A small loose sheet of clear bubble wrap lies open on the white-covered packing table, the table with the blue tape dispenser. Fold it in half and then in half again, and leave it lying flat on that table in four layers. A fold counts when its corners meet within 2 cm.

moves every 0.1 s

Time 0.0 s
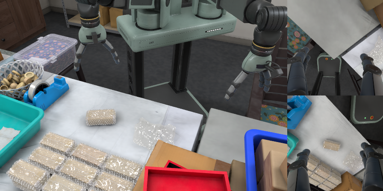C540 R457617434500600500593500537126t500425646i512574647m488574647e468563455 L583624401500600500407500463126t500575645i512426647m488426647e584567426

R501499500t500501500i500501499m500501499 L501499500
Rt500497498i500514493m500514493
Rt500511504i500518491m500518491
Rt500524507i500517490m500517490
Rt500524507i500514491m500514491
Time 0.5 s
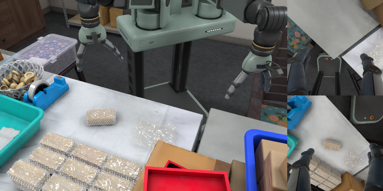C540 R457617434500600500593500537126t500440650i512591637m488591637e468563455 L583624401500600500407500463126t500575645i512426647m488426647e584567425

Rt500528504i500509493m500509493
Rt500530500i500506496m500506496
Rt500528499
Rt500526497
Rt500525495
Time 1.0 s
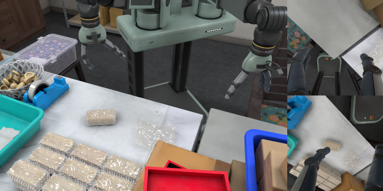C540 R457617434500600500593500538100t500482651i512600632m488600632e468563455 L583624401500600500407500463126t500575645i512426647m488426647e584567425

Rt500525493
Rt500524490
Rt500521489
Rt500516489
Rt500511489
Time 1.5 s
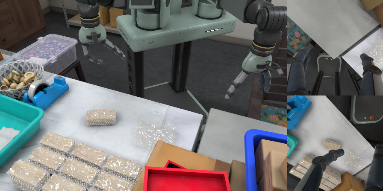C540 R457617434500600500593500538067t500515636i512600632m488600632e468563455 L583624401500600500407500463126t500575645i512426647m488426647e584567425

Rt500508490
Rt500507489
R501498501t500506488
Rt500505487
Rt500504487
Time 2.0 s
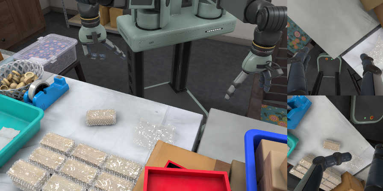C540 R457617434500600500593500538056t500526617i512600632m488600632e468563455 L583624401500600500407500463126t500575645i512426647m488426647e584567425

Rt500503486
hold
hold
R502500497t500500499 L498500501499502501500
R509508482499500503500 L489506505493510502500
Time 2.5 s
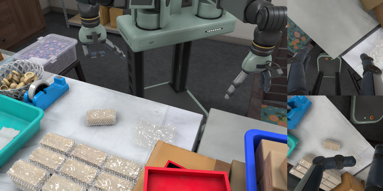C540 R457617433500600500593500537054t500528606i512600632m488600632e468563455 L583624401500600499407500464126t500575645i512426647m488426647e584567426

R518518465498500505500t500500501 L479513509485519505500
R525526452497500507500 L471518512480526506500
R528529447497500508500 L469520514477529507500
R529530445496500508500 L467521514476531508500
R529530444496500508500 L467522514476531508500
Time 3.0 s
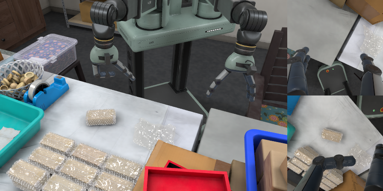C540 R467628414490599497592510537054t500528607i512599632m488599632e478571441 L571631405486596474401486502126t500575645i512426647m488426647e581575443

R529530444496500508500 L467521514476531508500
R529530444496500508500 L467522514476531508500
R529530445496501508500 L468521513476531508500
R528531448496500507500 L468522513476531508500
R527532454497500506500 L468522512476531508500
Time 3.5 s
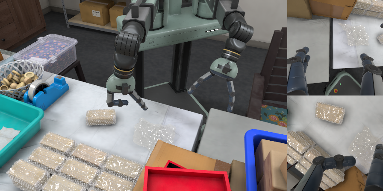C540 R477640392479598492591522536054t500528607i512599632m488599632e492581423 L557640410461581456414485548126t500575645i512426647m488426647e582589460

R525534462497500505500 L468522512476531508500
R523535473 L468522512476531508500
R521537482 L468522512476531508500
R518538489 L468522512476531508500
R517537492 L470521510477530507500
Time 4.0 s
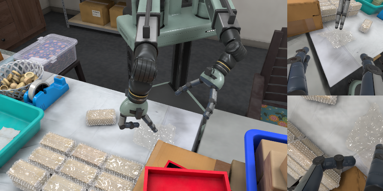C540 R486655382476597491590526535054t500528607i512599632m488599632e501594413 L543649414434561456444499583126t500575645i512426647m488426647e584606466

R512527496 L478515507483522505500
hold
L496502502496505502500
hold
hold
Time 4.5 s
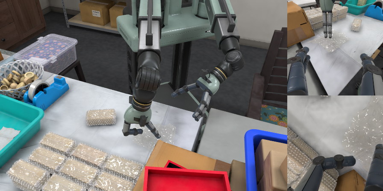C540 R488661381476597490590526535054t500528607i512599632m488599632e504600412 L538652415425553460456507590126t500575645i512426647m488426647e584614465

hold
R500500500
R500502500
R501505500
R501506500
R501507501
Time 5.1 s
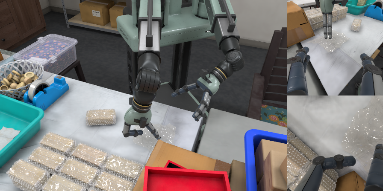C540 R488662381476597491590526535054t500528607i512599632m488599632e504601412 L538652416425553460456507590126t500575645i512426647m488426647e585614465

R500507501
R500507500
R500506500
R500506500
R501506500
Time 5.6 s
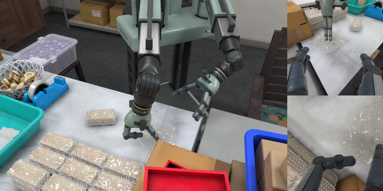C540 R488665381476597490590526535054t500528607i512599632m488599632e504604412 L538652416425553460456507590126t500575645i512426647m488426647e585614465

R501507500
R501507500
R500499500
hold
hold
hold
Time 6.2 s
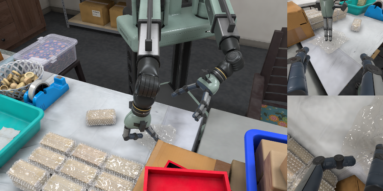C540 R488666381477597491590525536054t500528607i512600632m488600632e503605412 L538652416425553460456507590126t500575645i512426647m488426647e585614465

hold
hold
R501499501
R504500506500499501500
R509500513500497501500
R513500520500495501500
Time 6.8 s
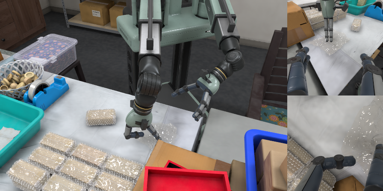C540 R490666383476597490589526537054t500528607i512600632m488600632e504605414 L538652416425553460456507590126t500575645i512426647m488426647e585614465

R516500524500493501500
R516500526500493501500
R517500526500493501500
R514500521500494501500
hold
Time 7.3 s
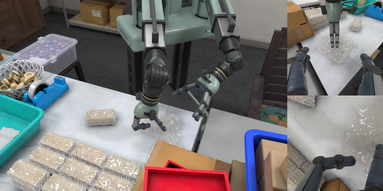C540 R496666393477597488586526545054t500528607i512600632m488600632e509604424 L538652416425553460456507590126t500575645i512426647m488426647e585614465

hold
hold
hold
hold
L487509494t500495500i500505500m500505500
L474518487
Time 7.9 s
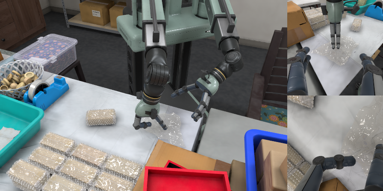C540 R496666394477597488585526546054t500528607i512600632m488600632e510604426 L536653415425553460456507590126t500572646i512429647m488429647e584615464

L464526482t500495500i500505500m500505500
L463528481499500499500t500497501i500502501m500502501
R500500500 L468527484t500489503i500508502m500508502
L475526488t500498501i500502501m500502501
L483524492t500492501i500507501m500507501
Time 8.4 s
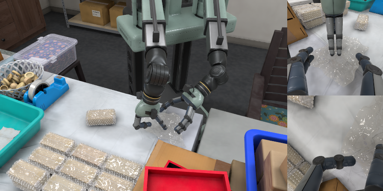C540 R496666394477597488585526546054t500528607i512600632m488600632e510604426 L523664408426553460457508590112t500564648i512436648m488436648e573624457

L489521494t500505498i500496499m500496499
L494515497t500498500i500501500m500501500
Lt500506498i500496498m500496498
L499503500
Lt500505499m500497499
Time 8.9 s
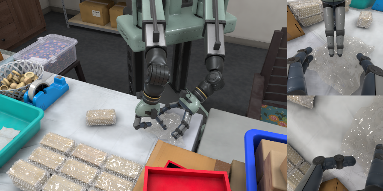C540 R496666394477597488585526546054t500528607i512600632m488600632e510604426 L521668407425553459457508590115t500566646i512434647m488434647e570629455

Lt500505498m500497499
Li500499500
R499498500500500500500 Lt500504498
R491489498501500498500 Lt500504499
R481479495502500495500 Lt500504499
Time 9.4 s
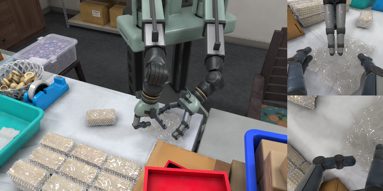C540 R495665393478597489586524546054t500528607i512600632m488600632e509604426 L521669407425553459456507590119t500568645i512432646m488433646e570629455

R467474490502500493500
R458476487503501492500
R451485484504504492500
R448495484504508492500
R450507486504510492500 Lm500499500
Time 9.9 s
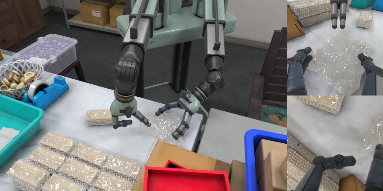C540 R478659388489599494590512542054t500528607i512600632m488600632e491597417 L521669407425553459456507590119t500569645i512432647m488433646e570629455

R456518489503511492500 Lt500503500
R470528493502508495500
R485533497
R504529502500500499500
R517521506500497500500
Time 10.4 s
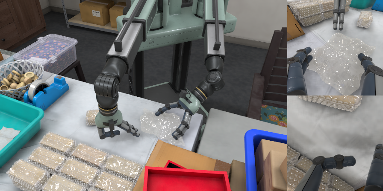C540 R470669386495600498593506535054t500528607i512600632m488600632e478605412 L521668407425553460456507590119t500569646i512432647m488432647e571629455

R529511510500494500500
R535504512500493500500
R536497513500493500500
R535493513500494500500
R534490512500495500500
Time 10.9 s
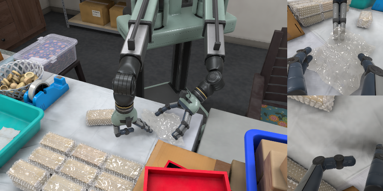C540 R483670391495600497590506543054t500528607i512600632m488600632e489607417 L521668407425553460456507590119t500569646i512432647m488432647e570629455

R532488512500496500500 Lm500499500
R530489512500497500500
R528490512
R525493512 Lt500502499
R522497511500499500500
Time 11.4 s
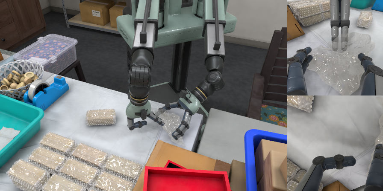C540 R494667396494600497588506546054t500528607i512599632m488600632e499603422 L521668407425553460456507590119t500569646i512432647m488432647e570629455

R517503509
R512509506
R509513505
R507514503
R505510502
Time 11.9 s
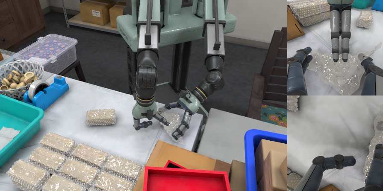C540 R499670398495600497588506547054t500528607i512600632m488600632e503606425 L521668407425553459456507590119t500569645i512432647m488432647e570629455

hold
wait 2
Lm500500499
Lm500500499
L500502501m500500499
R500501501 L500503501m500500501
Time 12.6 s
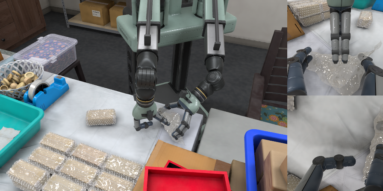C540 R499671398496600497588505547055t500528607i512600631m488600631e502607425 L521669407425553459456507590119t500569645i512432647m488432646e570629455

R501500501 L500504501m500500501
hold
hold
R500501500
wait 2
R501501500500499501500
R503500500500497501500
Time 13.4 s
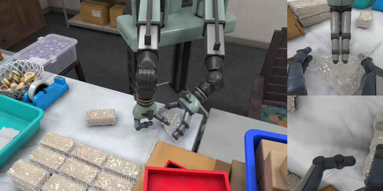C540 R499671398496600497588505547055t500528607i512600631m488600631e503607425 L521669407425553459456507590119t500569645i512432647m488432647e570629455

R504500500499496501500
R505500500499495501500 Lt500502500
R505501500499495501500
R505501500500495501500
R505501500500495501500
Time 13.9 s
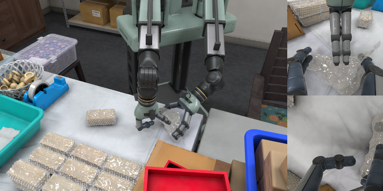C540 R501671398496600497585505552055t500528607i512600631m488600631e504607425 L521669407425553459456507590119t500569646i512432647m488432647e571629455

hold
Lt500502499
hold
hold
R501502501499499502500 L500502501m500501500
R501504501 L500500501
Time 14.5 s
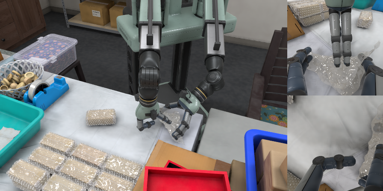C540 R501671398496600497584505554055t500528607i512600631m488600631e505607425 L521669407425553459456507590119t500569645i512432646m488432647e570629455

L503497502
L509493505
L520491511
L530489516
Ri500498501 L535486519499501499500t500499500m500499500
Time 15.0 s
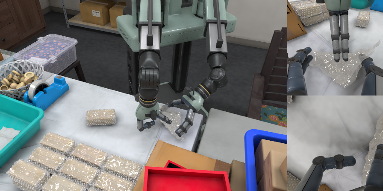C540 R502671398496600497584505554056t500528607i512601630m488601631e504607425 L526666410426553459456508590120t500570645i512432647m488433647e574627458

L532482519497502499500
L522472516492505496500
Ri500498502 L509465512488507494500
L502471507489506494500
L499482503
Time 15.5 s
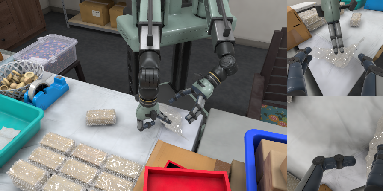C540 R502671398496600497584505554056t500528607i512602630m488601630e505607425 L534656416426553458463519591120t500569645i512432647m488432647e581618465

Rm500498501
L500497500499501500500
hold
Rm500498502
hold
Lt500491502i500492499m500510502
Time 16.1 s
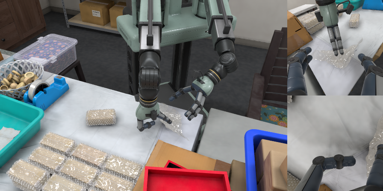C540 R502671398496600497584505555056t500528607i512602630m488602630e505607425 L534654416426553458464522591120t500569645i512432647m488432647e581617466

Lt500476505i500488496m500519503
Lt500476505i500488496m500519503
Lt500476503i500489496m500519502
Lt500482500i500492496m500519500
Lt500487499i500492496m500519499
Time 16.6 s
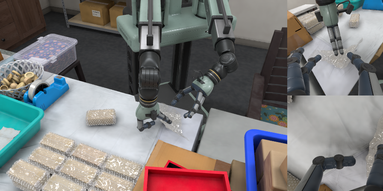C540 R502671398496600497584505555056t500528607i512602630m488601630e505607425 L534655416426553458464522591084t500538650i512416641m488458650e581617466

Lt500491498m500518498
Lt500492497m500514497
Lt500493498
Lt500493497
hold
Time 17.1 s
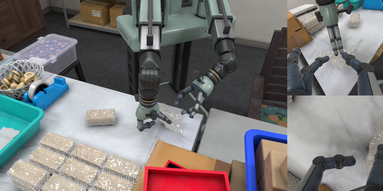C540 R502671398496600497584505555056t500528607i512602630m488601630e505607425 L534655416426553458464522591063t500525647i512411639m488478647e581617466

hold
hold
L493508496
L486517493
L485525494
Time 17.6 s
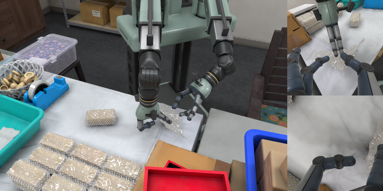C540 R502671398496600497584505554056t500528607i512602630m488601630e505607425 L531658415426553458464522591061t500522645i512411639m488478647e579618465

L491529496
L496529499
L499528500
L500520500
hold
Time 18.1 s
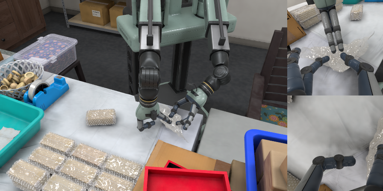C540 R502671398496600497584505555056t500528607i512602630m488601630e505607425 L530668414426552458464522591060t500522645i512411639m488478647e577628463

hold
hold
R499492500498502505500
R498483498496504508500
R498480491495505509500
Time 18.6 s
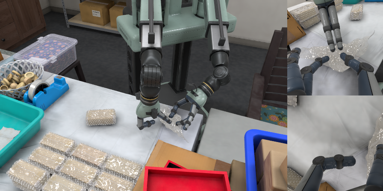C540 R501669398492600495585510552055t500528607i512600631m488600631e506606426 L530668414426552458464522591060t500521645i512411639m488478647e577628463

R500483484496505507500
R503490476498505504500
R505497472499504502500
R505506478
R503514487
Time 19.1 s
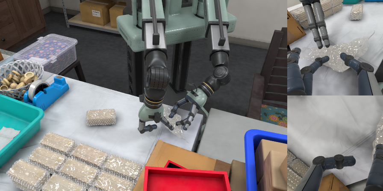C540 R502667389487599493587515547054t500528607i512600632m488600632e510603419 L530668414426552458464522591060t500521645i512411639m488478647e577628463

R501518495
R500518498
R500514499
hold
hold
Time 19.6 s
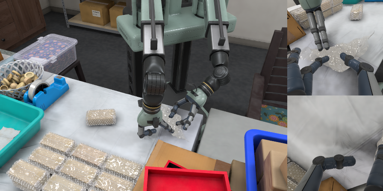C540 R502670389490599494587511547057t500528607i512603629m488603629e508607417 L530668414426552458464522591060t500521645i512411639m488477647e577628463

hold
hold
R502507500498501505500
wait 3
R503493500
R505481499t500500499
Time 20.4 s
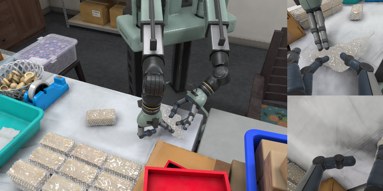C540 R502670389491599495587511547057t500528607i512603629m488603629e508607416 L530668414426552458464522591060t500521645i512411639m488477647e577628463

R509479490
R512484481
R512496479
R510506481
R506514488
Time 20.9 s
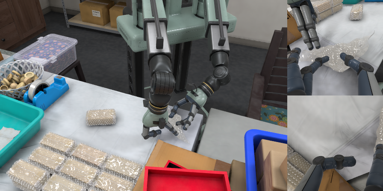C540 R506666383487599493587515547054t500528606i512600632m488600632e513603412 L530668414426552458464522591060t500521645i512411639m488478647e577628463

R503518494t500500501
R501518498
R501513499
R501507500
R502500500
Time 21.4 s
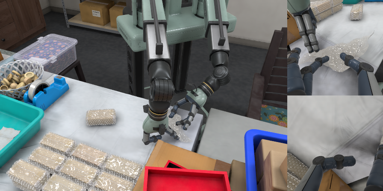C540 R506670381489599494587512547057t500528607i512603629m488601630e512607409 L530668414426552458464522591060t500521645i512411639m488477647e577628463

R501489501
R500480504
R495481512
R489487521
R484494528
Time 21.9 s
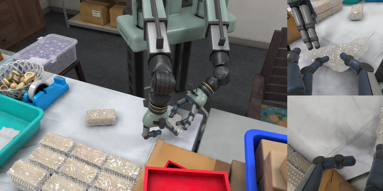C540 R505665384487599493587515547055t500528607i512600632m488600632e512603413 L530668414426552458464522591060t500521645i512411639m488477647e577628463

R482497531
R482499532
R483500531
R486505525
R490510518
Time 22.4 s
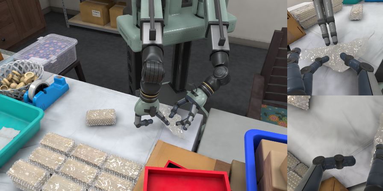C540 R498665396487599493587515547054t500528607i512600632m488600632e506602426 L530668414426552458464522591060t500521645i512411639m488477647e577628463

R494516511
R497520505
R499518502
R499514501
R501508501
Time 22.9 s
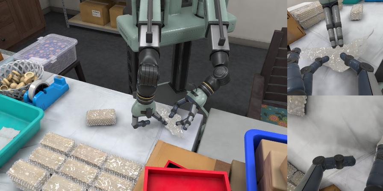C540 R496670399489599494588513546057t500528607i512602630m488603629e504606427 L530668414426552458464522591060t500521645i512411639m488477647e577628463

R501500501
R501489502
R500480505
R496479516
R493483526
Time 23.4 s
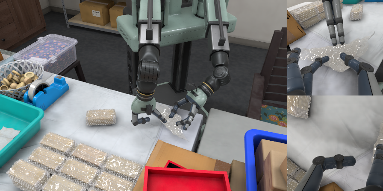C540 R496666401487599493587514546055t500528607i512600632m488600631e504603429 L530668414426552458464522591060t500521645i512411639m488477647e577628463

R490493530
R490502527
R491512517
R494519508
R497522502
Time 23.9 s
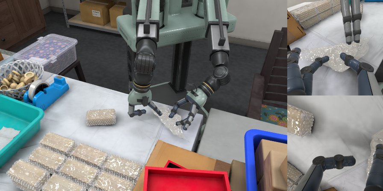C540 R492667410487599493587515546054t500528607i512600632m488600632e502604439 L530668414426552458464522591060t500521645i512411639m488477647e577628463

R499520500
R500515500
hold
R501510500
hold
